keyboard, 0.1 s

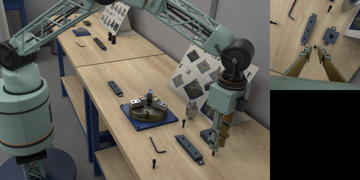R 318 648 767, 0 100 0, 77 0 64, 30. Base. Camera 717, 1 50 87, 100 -3 0

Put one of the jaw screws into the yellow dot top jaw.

> f2 s1 e1
